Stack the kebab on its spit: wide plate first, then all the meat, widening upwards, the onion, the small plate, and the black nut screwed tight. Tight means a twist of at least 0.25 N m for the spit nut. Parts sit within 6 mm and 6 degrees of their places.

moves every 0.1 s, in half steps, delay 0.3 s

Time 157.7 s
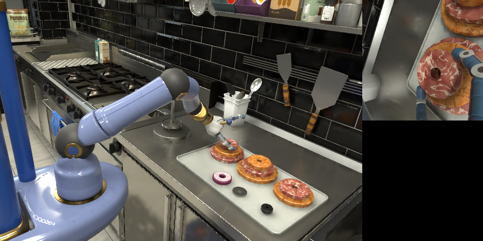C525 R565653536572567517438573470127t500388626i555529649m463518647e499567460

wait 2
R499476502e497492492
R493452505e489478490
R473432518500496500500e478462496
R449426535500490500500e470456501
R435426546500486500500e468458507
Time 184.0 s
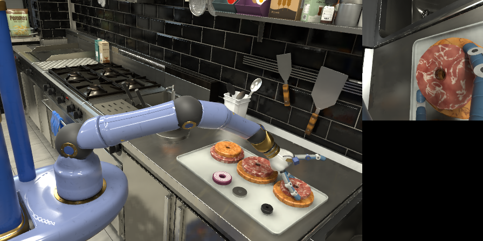C525 R618657467572567483432573502142t500388626i569537648m454522647e508582442

hold
hold
R499476502
R494454508e492478494
R472442531500496500500
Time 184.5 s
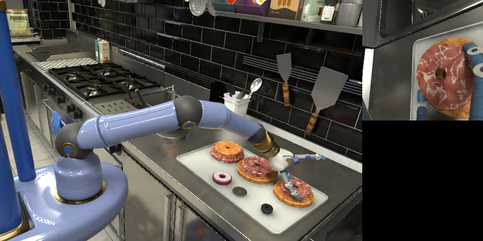C525 R618657467572567483432573502142t500388626i570537647m455524647e508582442

R450444553500492500500
R434446568500490500500
R425452572500488500500e467438508
R422458573499484502500e466444506
R420462572499484502500e467448508
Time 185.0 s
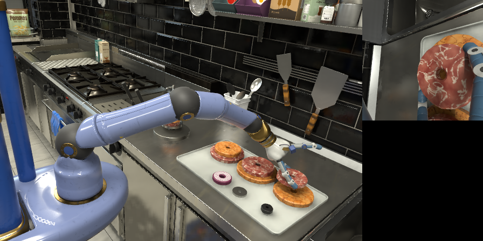C525 R612646475573567486432574500142t500388626i570537647m455526647e503570443

R423460571499484502500e467452508
R425460572499482502500
R424460574501480503500
R423462576502480501500
R424462574500480500500e468468511
